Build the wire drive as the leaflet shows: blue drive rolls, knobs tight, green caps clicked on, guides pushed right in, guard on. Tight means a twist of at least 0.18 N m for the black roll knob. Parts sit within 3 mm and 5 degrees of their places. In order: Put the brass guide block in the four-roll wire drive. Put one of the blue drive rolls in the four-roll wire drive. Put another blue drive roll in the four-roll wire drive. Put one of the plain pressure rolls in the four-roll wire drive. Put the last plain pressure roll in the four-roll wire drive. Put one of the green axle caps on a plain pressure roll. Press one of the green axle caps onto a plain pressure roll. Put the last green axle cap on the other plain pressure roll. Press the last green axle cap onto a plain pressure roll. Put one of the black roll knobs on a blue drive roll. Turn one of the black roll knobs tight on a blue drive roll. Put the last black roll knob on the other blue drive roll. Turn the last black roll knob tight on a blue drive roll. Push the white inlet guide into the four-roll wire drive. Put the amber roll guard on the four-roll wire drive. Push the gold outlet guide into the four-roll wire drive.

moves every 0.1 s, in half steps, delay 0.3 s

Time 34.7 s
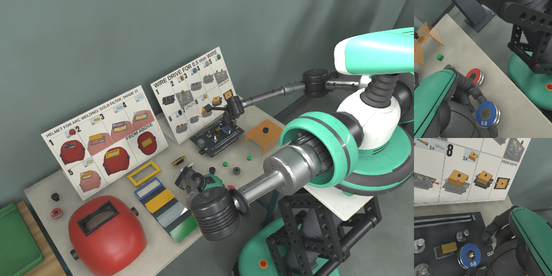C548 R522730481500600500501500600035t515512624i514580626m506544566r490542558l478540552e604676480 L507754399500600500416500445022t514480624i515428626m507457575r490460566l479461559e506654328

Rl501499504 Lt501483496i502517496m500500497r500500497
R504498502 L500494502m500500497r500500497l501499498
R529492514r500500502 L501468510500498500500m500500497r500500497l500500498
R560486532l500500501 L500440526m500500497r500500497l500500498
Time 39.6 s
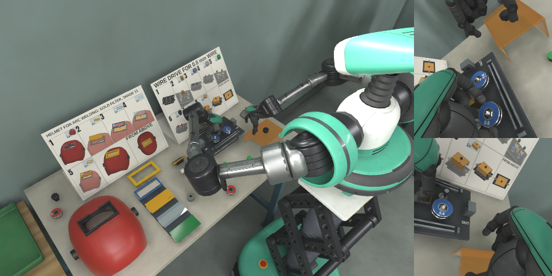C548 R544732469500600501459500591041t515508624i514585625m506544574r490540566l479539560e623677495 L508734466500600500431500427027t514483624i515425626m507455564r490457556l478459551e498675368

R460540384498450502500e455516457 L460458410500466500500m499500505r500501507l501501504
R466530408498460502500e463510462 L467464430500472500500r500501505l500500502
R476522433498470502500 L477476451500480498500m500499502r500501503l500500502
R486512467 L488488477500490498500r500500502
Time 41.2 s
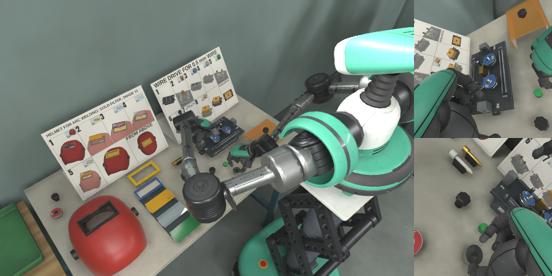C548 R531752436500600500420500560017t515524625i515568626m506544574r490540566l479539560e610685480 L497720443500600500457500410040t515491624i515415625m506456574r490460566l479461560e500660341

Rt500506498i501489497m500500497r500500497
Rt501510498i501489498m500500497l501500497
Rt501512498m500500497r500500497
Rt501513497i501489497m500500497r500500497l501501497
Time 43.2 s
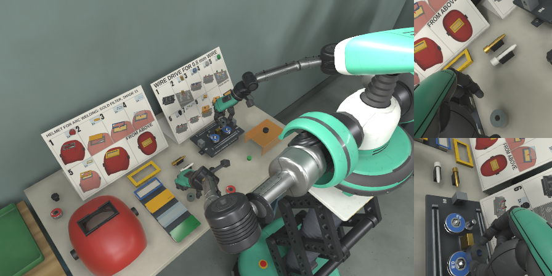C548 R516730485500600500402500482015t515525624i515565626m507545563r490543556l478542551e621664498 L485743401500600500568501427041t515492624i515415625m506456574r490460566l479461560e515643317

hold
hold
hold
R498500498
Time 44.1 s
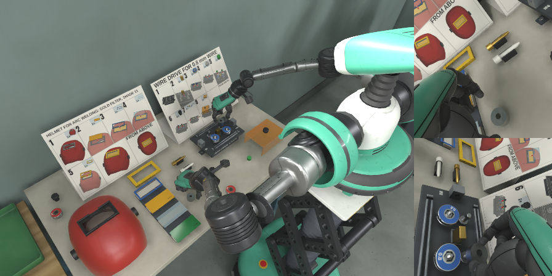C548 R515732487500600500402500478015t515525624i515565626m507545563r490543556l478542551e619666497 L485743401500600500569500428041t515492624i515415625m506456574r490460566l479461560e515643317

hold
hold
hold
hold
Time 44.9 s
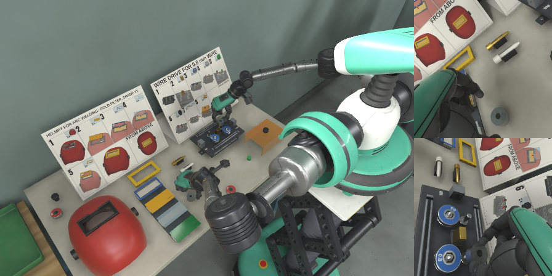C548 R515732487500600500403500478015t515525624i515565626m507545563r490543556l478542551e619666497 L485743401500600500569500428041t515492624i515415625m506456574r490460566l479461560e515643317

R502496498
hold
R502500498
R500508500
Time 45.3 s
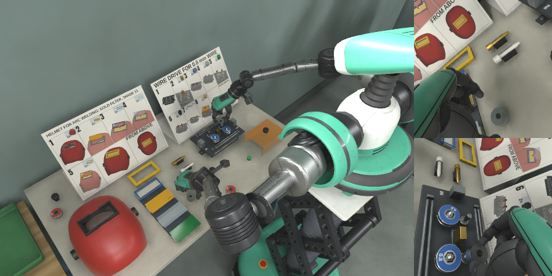C548 R515732487500600500402500478015t515525624i515565626m507545563r490543556l478542551e620666497 L485743401500600500569500428041t515492624i515415625m506456574r490460566l479461560e515643317

R500512500
R500512500
R500510498
R500510498
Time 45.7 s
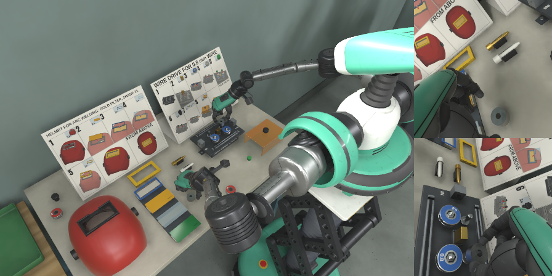C548 R515733487500600500402500478015t515525624i515565626m507545563r490543556l478542551e620667497 L485743401500600500569500428041t515492624i515415625m506456574r490460566l479461560e515643317

R500510500
R500512500
R500512500
R500510500
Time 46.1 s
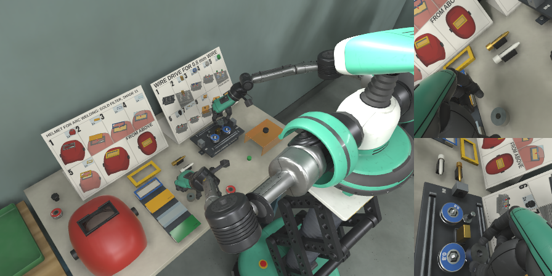C548 R515736487500600500403500478015t515525624i515565626m507545563r490543556l478542551e619668496 L485743401500600500569500428041t515492624i515415625m506456574r490460566l479461560e515643317

R502510500
R502510500
hold
R500498500
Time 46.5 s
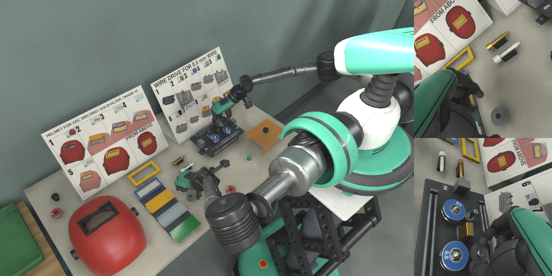C548 R515738487500600500402500478015t515525624i515565626m507545563r490543556l478542551e619670496 L485743401500600500569500428041t515492624i515415625m506456574r490460566l479461560e515643317

hold
R500500500
hold
hold
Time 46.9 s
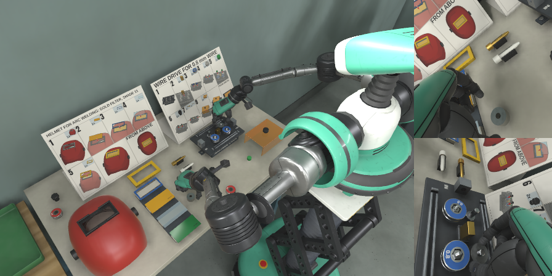C548 R515738487500600500402500478015t515525624i515565626m507545563r490543556l478542551e619670495 L485743401500600500569501428041t515492624i515415625m506456574r490460566l479461560e515643317

hold
Rt501513497i502487496 L498512502t500498500i500502500
R500498500t501506499i501495499 L496526504t500492500i500508500
Rt500499500i500501500 L496538504t500488500i500513500
R500492500i500501500 L498542504500502500500t500489500i500512500
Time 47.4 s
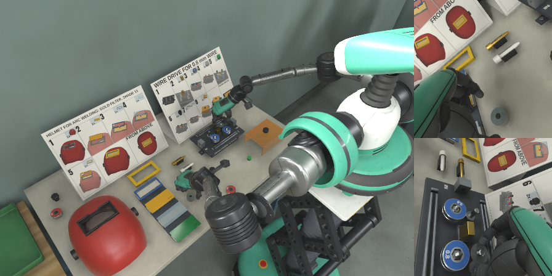C548 R515738487500600500402500478015t515525624i515565626m507545563r490543556l478542551e619670495 L485743401500600500569501428041t515492624i515415625m506456574r490460566l479461560e514644317

R500476500t500498500i500501500 L500540502t500490500i500512500
R500460500t500498500i500502500 L500530500t500491500i500504500
R500448500t500496500i500506500m500499502r500499502l500499501 L500516500t500492500i500505500
R500448500t500491500i500511500m500499506r500498504l500499503 Lt500501500i501500500
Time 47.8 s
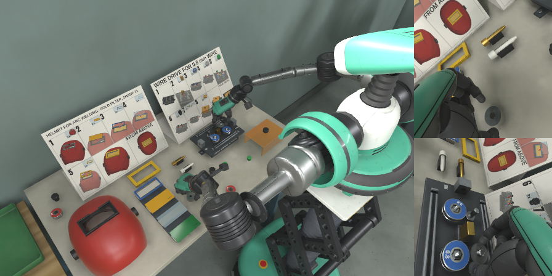C548 R515738487500600500402500478018t515523624i515567626m507545563r490543556l478542551e619669496 L485751402500600500568500427023t515480624i515428625m506456574r490460566l479461560e511648320

R500466500t500489500i500512500r500497505 Lt500498499i501506499
R500488500500498498500t500493500m499500506r500499506l501499506 Lt501493498i501511498m500500497r500500497l501499498
Rm499500506r500500504 Lt501487497i501514496
R500500500r500501503l500500503 Lm500500497r500500497l501500497
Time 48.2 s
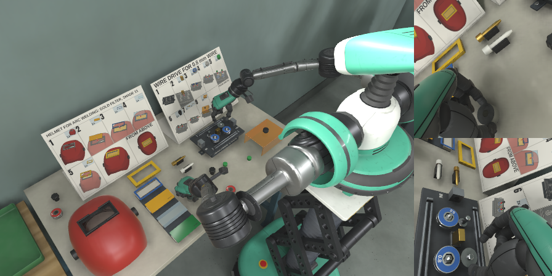C548 R515728487499600500402499478028t514517625i515575626m507544567r490542559l478541553e620665498 L485754402500600500568500427016t515475624i515431625m506456574r490460566l479461560e510649321

R506500496t501503500m500500503r500499503l500499502 L500494500t501485496i502513496m500500497r500500497l500500497
R522506476500504500500t501508499i501495499m500500501r500499502 L502466502i502513497m500500497r500500497
R545514451500506500500t500502500i500498500e533488520 L503436510500504500500m500500497r500500497l500500498
R565522430500508500500t500504500i500495500 L511424541500518502500t501486497m500500497r500500497l500499498
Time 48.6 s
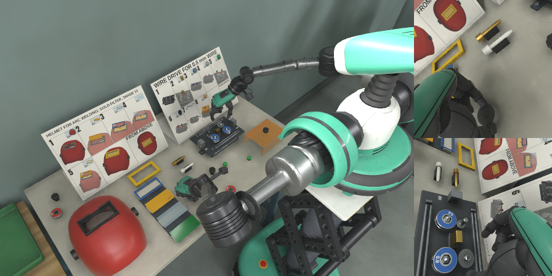C548 R515727487500600500403500477035t514512624i515581626m506544573r490541564l478540558e620665498 L485754402500600500568500427014t515475624i515435625m506456571r490460563l479461557e510649321

R579526419500510500500t500497500i500501500 L519432575500532500500
R584530412498512500500t500498500 L527452602500542500500i502514496m500500497r500499497l500499498
R582530412498514498500 L525468613500546500500
R579530415498514498500e534528504 L526476619500548500500
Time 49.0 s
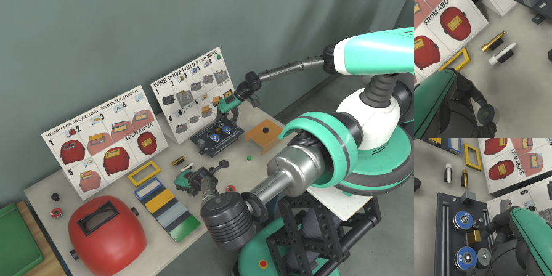C548 R525731476500600501402500482028t515517624i515577626m506544574r490540566l478539559e629664502 L486743408499600500563501422014t515474624i515434625m506456567r490460559l479460554e512646320

R573530421498512500500 L526476619500550498500m500499498r499499499l500499499
R552536444 L528476616500550500500
R528542470500504498500 L528474616502548500500
R509530491 L528476616502548500500r500498499
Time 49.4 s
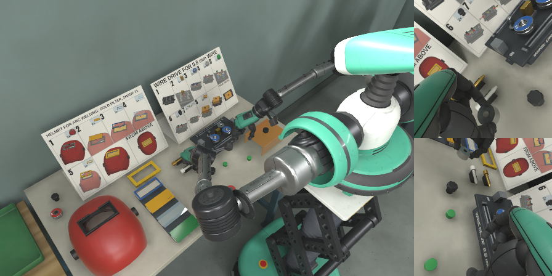C548 R541737459500600500400500491032t515514624i515579625m506544574r490540566l478539559e637669503 L491736431500600500534500406014t515474624i515434625m506456564r490459557l478459552e504655331

R502512498 L526476617500548500500e475534604
L525476613500548500500e481526607
R500500500 L525480605502544500500e489520605
L519500575502532500500
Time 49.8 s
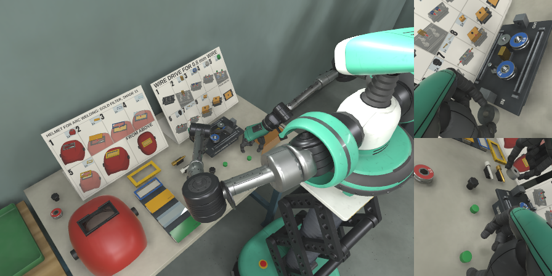C548 R547744453501600500400501494032t515514624i515579625m506544574r490540566l478539559e638674502 L497731454500600500501500400014t515474624i515434625m506455563r490457556l478458551e498664351

L511518543500518502500
L505518516500508502500
hold
hold
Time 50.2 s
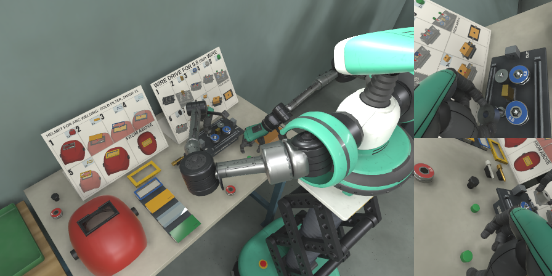C548 R547744453501600500400501494032t515514624i515579625m506544574r490540566l478539559e638674502 L501729473500600500474500403014t515474624i515434625m506455563r490457556l478458551e496668368

hold
L500500500
L502502500
L504504500
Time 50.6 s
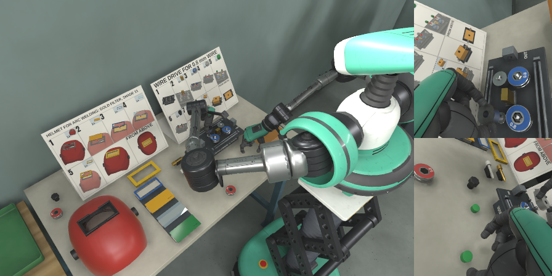C548 R546744453501600500400501494032t515514624i515579625m506544574r490540566l478539559e638674502 L502731474500600500472500404014t515474624i515434625m506455563r490457556l478458551e497669369

L504506500
L504508500
L502510500
L500510500
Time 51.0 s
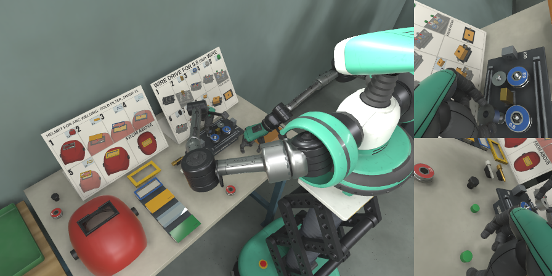C548 R546744453501600500400501494032t515514624i515579625m506544574r490540566l478539559e638674502 L502732474500600500472500404014t515474624i515434625m506455563r490457556l478458551e497669369

L500510500
L500510500
L500510498
L500508498
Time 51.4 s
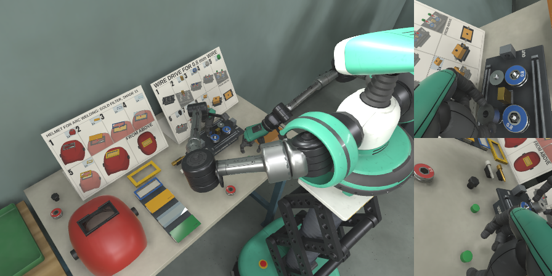C548 R547744453501600500400501494032t515514624i515579625m506544574r490540566l478539559e638674502 L502734474500600500472500404014t515474624i515434625m506455563r490457556l478458551e497670369

L500510498
L500510500
L500512500
L500510498
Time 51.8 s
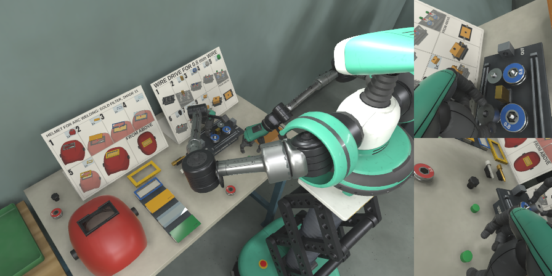C548 R547744453501600500400501494032t515514624i515579625m506544574r490540566l478539559e638674502 L502736474500600500472500404014t515474624i515434625m506455563r490457556l478458551e497671369

L500510498
L500508498
L500506500
hold
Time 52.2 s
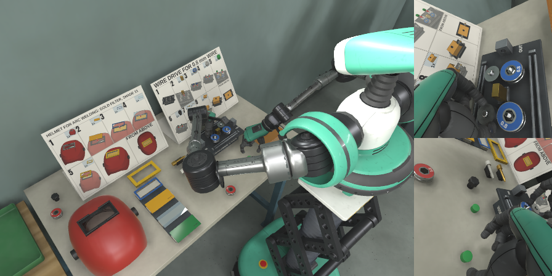C548 R546744453501600500400501494032t515514624i515579625m506544574r490540566l478539559e638674502 L502739474500600500472500404014t515474624i515434625m506455563r490457556l478458551e498672370

hold
R498512500500500502500t500503500i500497500 Lt500490498i502511497
R496526500t500509500i500492500 L500498498t500497499i501504499
R498538500t500512500i500488500 Lt500501500i500499500
R498542500t500511500i500488500 L500494500t500501500
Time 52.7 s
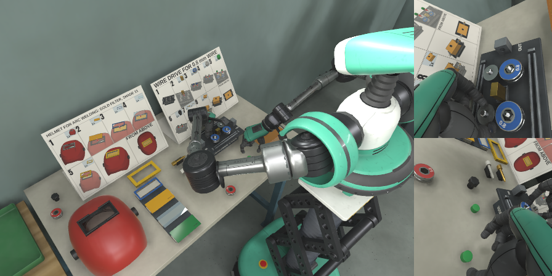C548 R546744453501600500400501494032t515515624i515579625m506544574r490540566l478539559e638675502 L502739474500600500472500404014t515474624i515434625m506455563r490457556l478458551e498672370

R500538500t500510500i500488500e497516492 L500478500t500502500i500499500
R500530498t500510500i500495500e498510494 L500458500t500502500i500498500
R500516500t500503500i500494500e500506496 L500446500t500506500i500494500m500501502r500501501l500501501
Rt500499500i500498500e502504498 L502448500t501510500i500489500m500501506r500501502l500500503
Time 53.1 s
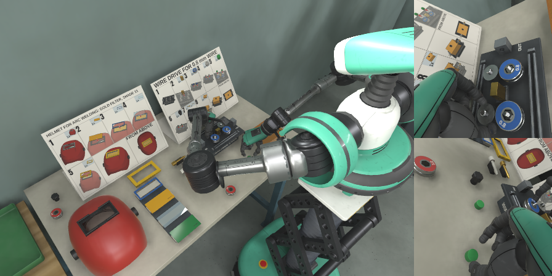C548 R546752453500600500400500494013t515527624i515566626m506544574r490540566l478539559e637679500 L502739474500600500472500404017t514476624i515432626m506455563r490457556l478458551e497672369

Rt501503499i501492498m500500499 L500468500t501510500i500489500m500502507r500502506l501502505
Rt501508497i502489496m500500497r500500497l501501498 L500488500m500501507r500501504l500501503
Rt501511496i502489496l501501497 Lt500503500m500500505r500501507l501502504
Rm500500497r500500497 Lm500499504r500501505
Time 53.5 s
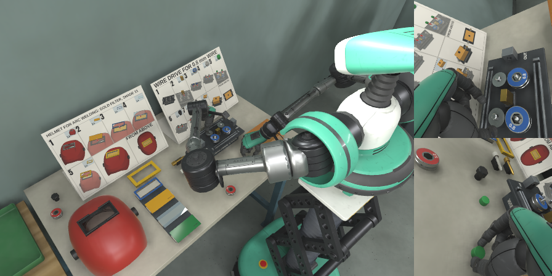C548 R546755453500600500400500494008t515530625i515562626m506544574r490540566l478539559e637680499 L502729474499600501472500404028t515483624i515423626m506456567r490458558l478459553e497668368

R500494500t501513497i501490497m500500497r500500497l501500498 L502498494r500501503l501501503
R500466502m500500497r500500497l500500498 L502486468r500500501
R496434506t501512497m500500497l500500498 L502474438500498500500r500500501
R481412521500502500500i502488497m500500497r500500497l500500498e491444521 L504466412
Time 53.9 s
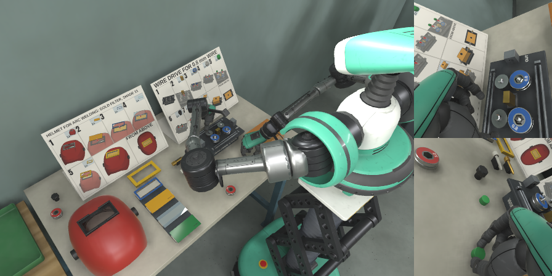C548 R546755453500600500400500494006t515530624i516560625m506544571r490540562l479540556e637680499 L502728474500600500472500404035t515488624i515419626m506456573r490460565l479461558e496668368

R462410539500504498500 L508468403
R440426560500508498500i502488496m500500497r500501498l500501498 L508474415
R427450577500512498500 L506480439
R420470588500514500500m500500497r500501498l500501498 L502488470
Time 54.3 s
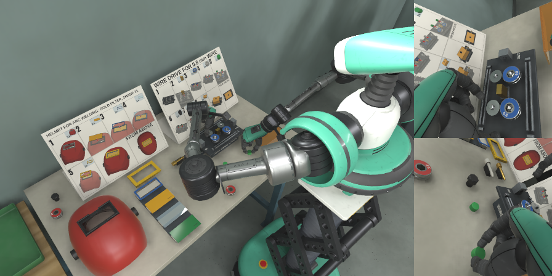C548 R543742456500600500400500495006t515531624i516560626m506544567r490540559l479540554e636670503 L503723461499600501473500404035t515488624i515419626m506456574r490460566l479461559e497663352

R418478590500514500500 L499496490
R420482588500514500500e451484483
R425486579502512500500t501511497m500501499r499502499l500501499
R446502558502508502500
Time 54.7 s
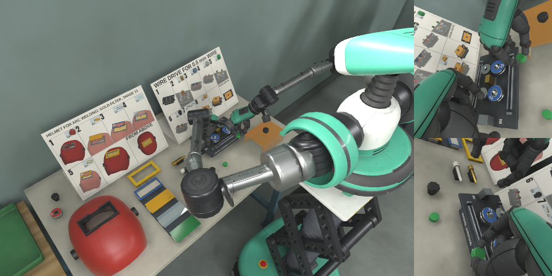C548 R529732471501600500400501503006t515531624i516560626m506544564r490541557l478541552e629665501 L504720450499600501473501404035t515488624i515419626m506456574r490460566l479461559e499659344

R468518532502506502500
R489520515
R498510504
hold
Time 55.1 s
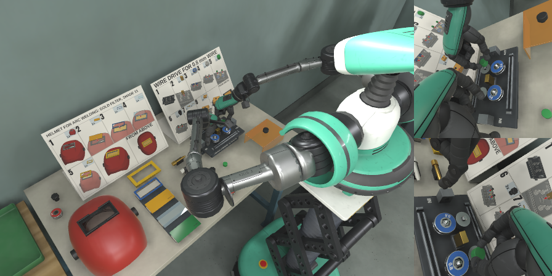C548 R516731486501600500401501510007t515531624i516560625m506545562r490543556l478542551e620665498 L504720450500600500473500404035t515488624i515419626m506456574r490460566l479461559e499659344

hold
R500500500
R500502500
R500506502
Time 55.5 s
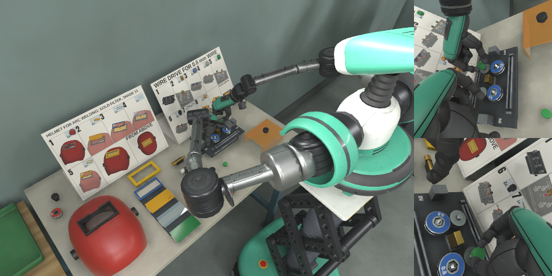C548 R515732487501600500401501511007t515531624i516560625m506545562r490543556l478542550e620666497 L504720450500600500473500404035t515488624i515419626m506456574r490460566l479461559e499659344

R500508502
R500508502
R500508500
R500510500
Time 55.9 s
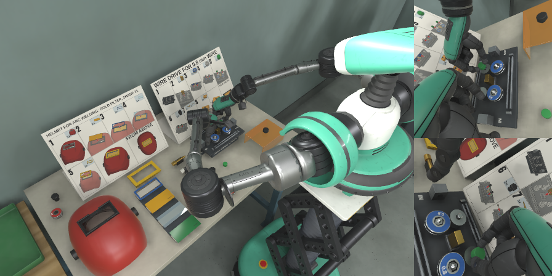C548 R515734487501600500401501511007t515531624i516560625m506545562r490543556l478542550e620666497 L504720450500600500473500404035t515488624i515419626m506456574r490460566l479461559e499659344

R502512500
R500510500
hold
R500500500
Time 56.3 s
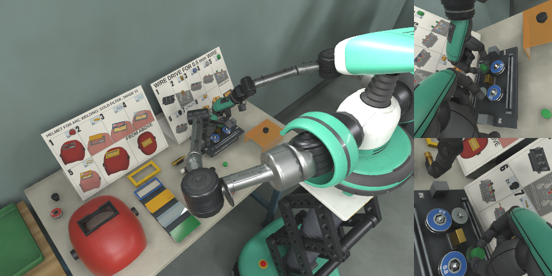C548 R515735487501600500401501511007t515530624i516559625m506545562r490543556l478542550e620667497 L504720450500600500473500404035t515488624i515419626m506456574r490460566l479461559e499659344

hold
hold
hold
hold
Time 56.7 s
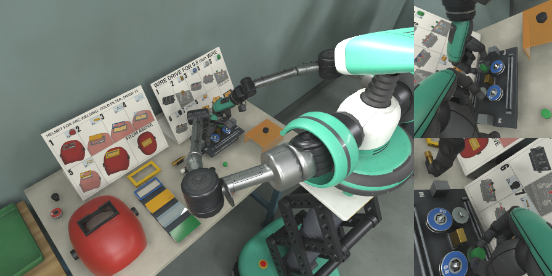C548 R515735487501600501401501511007t515530624i516559625m506545562r490543556l478542550e620667497 L504720450500600500473500404035t515488624i515419626m506456574r490460566l479461559e499659344

hold
R500500500t502510497i501492497
R500498500t501504499i501497499
Rt500499500i500501500
R500496500
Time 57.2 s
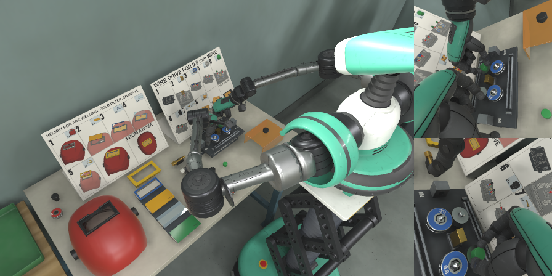C548 R515735487501600500401501511007t515530624i516559625m506545562r490543556l478542550e620667497 L504720450500600500473500404035t515488624i515419626m506456574r490460566l479461559e499659344

R502490500t500498500i500501500
R502484500t500498500i500502500
R502482502t500496500i500505500m500500501
R500482500i499506500m500500502r500497503l500499501
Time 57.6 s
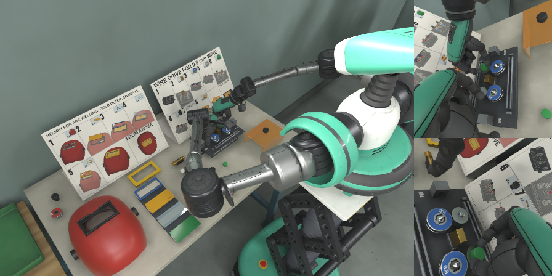C548 R515735487501600500401501511010t515528624i516561625m506545562r490543556l478542550e620667497 L504720450500600500473500404035t515488624i515419626m506456574r490460566l479461559e499659344

R492486503t500499500i499505500m500499507r500498506l501498505
R484494503m500499504r500499505l501497505
R476500506m500499507r500500503l501499506
R472502508m500500505r500500502
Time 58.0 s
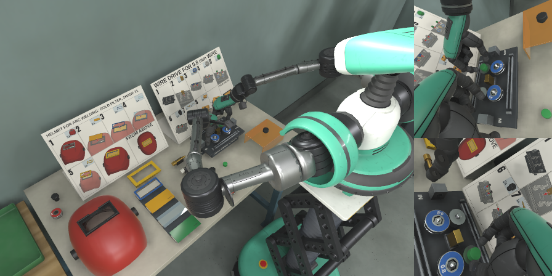C548 R515732487501600500401501511016t515525624i516566625m506545564r490541557l478541551e620666497 L504720450500600500473500404035t515488624i515419626m506456574r490460566l479461559e499659344

R478504505m500500505r500500502
R488508505r500500502l500500502
R496512502m500500502r500500502
R500514500r500500502
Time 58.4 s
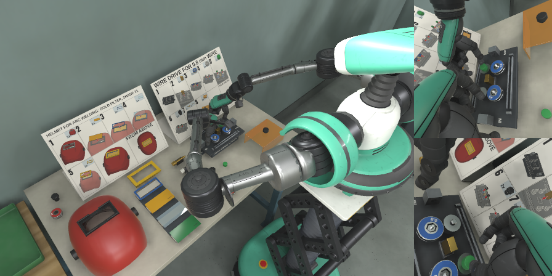C548 R510732489501600500401501511016t515525624i515569625m506544572r490540562l479539558e616666494 L504720450500600500473500404035t515488624i515419626m506456574r490460566l479461559e499659344

R502516498r500500502
R502522500
R500524500
R500526500
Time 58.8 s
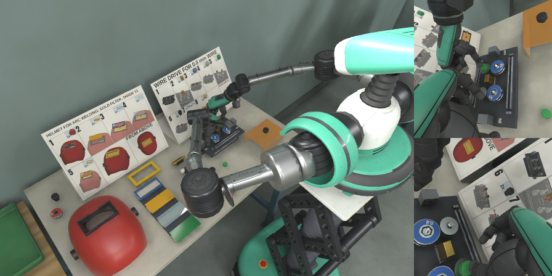C548 R509733489500600500401500511016t515525624i515569625m506543574r490540565l478539559e615667494 L504720450500600500473500404035t515488624i515419626m506456574r490460566l479461559e499659344

hold
R502526502t502501501
hold
Rt503501501
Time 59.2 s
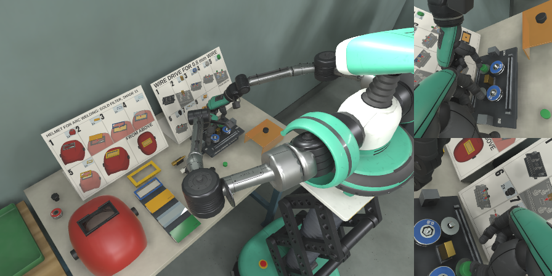C548 R509733489501600500401501511017t514524624i515569625m506544574r490540566l478539559e614667493 L504720450499600500473500404035t515488624i515419626m506456574r490460566l479461559e499659344

R502520500t503498501i500503500 L494500498
R504488494500502500500t503491501i500509500 L479498483
R505456480500506502500t504487500i500510500e511474515 L460498465500498500500
R510456443500512504500t502488500e509472513 L447498449
R522486406500520502500t499496499e504490504 L444500444
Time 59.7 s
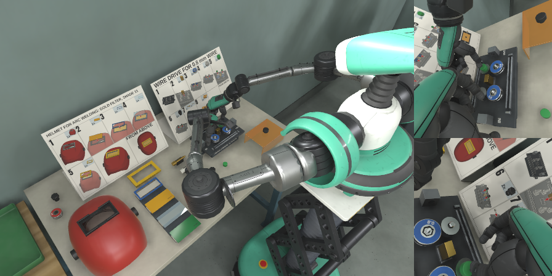C548 R509733488502600500401502511020t515523625i515572626m506544574r490540566l478539559e615667494 L503720448500600500473500404035t515488624i515419626m506456574r490460566l479461559e499659343

R531514388498524500500t498500500e493508492 L453500451
R529520386498526500500e485516485 L464502464
R527520390498526500500t499501500e476522478 L479500483
R525524392498526500500e470528470
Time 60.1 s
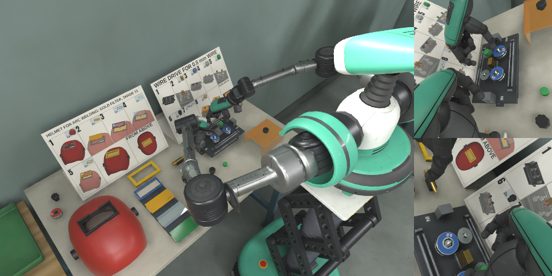C548 R513729472500600500403500523033t516513624i515579625m506544574r490540566l478539559e615665495 L492720438499600501474501404035t515488624i515419626m506456574r490460566l479461559e502655335

R524538404500522500500e470534464
R521552420500518500500e473538462
R513554451500512500500e482534469
R507550480e491526481
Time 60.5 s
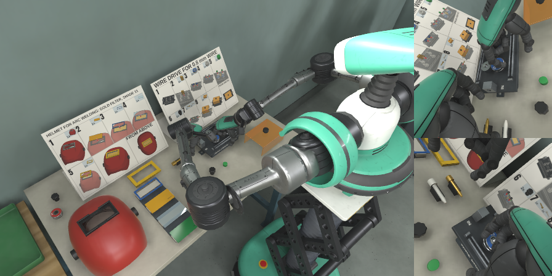C548 R518735451500600500408500540032t515514624i515579625m506544574r490540566l478539559e610670489 L489720436500600500474500404035t515488624i515419626m506456574r490460566l479461559e502655334

R502532496
hold
hold
hold
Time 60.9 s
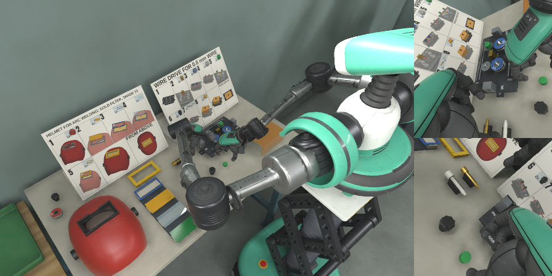C548 R520744445500600500411500545032t515514624i515579625m506544574r490540566l478539559e608676485 L489720436499600500474500404035t515488624i515419626m506456574r490460566l479461559e502655334

L502500498
hold
R500506502t500506500i500494500
R498518502t500511500i500489500
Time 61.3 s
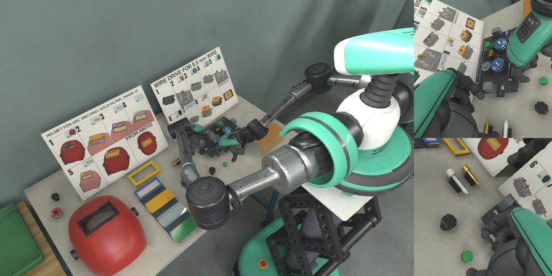C548 R520745444500600500411500545032t515514624i515579625m506544574r490540566l478539559e608676484 L489720436499600500474500404035t515488624i515419626m506456574r490460566l479461559e502655334

R498532502t500512500i500488500
R498540502t500511500i500488500
R500540502t500511500i501489500
R500534502t500509500i500494500
